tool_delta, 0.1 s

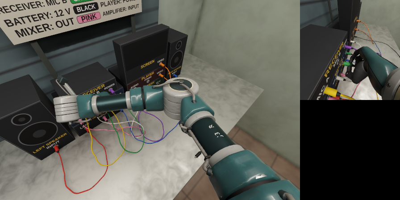R -222 467 397, -32 85 41, 79 1 62, 2, tips 18 33 107, 19 56 108, 7 45 63, -10 43 56, -22 42 51. Base. Camera 650, 0 74 67, 100 0 0

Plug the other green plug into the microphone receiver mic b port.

R503499501500500500498t500506496i501490494m500500500r500500500l501500500 B500500500
